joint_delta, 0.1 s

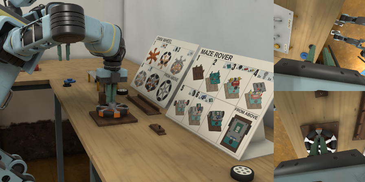R joints 0 113 24 124 104 -73 -44, 399 -376 65, -6 1 -100, 100 -7 -6, 7. L joints 140 29 -87 123 -71 91 3, 374 79 162, 0 0 -100, -100 3 0, 26. Torso joints 330. Base. Camera -154 -1483 430, 50 83 -26, 86 -51 2

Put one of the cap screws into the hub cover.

R493500498501494507502493 B500500500
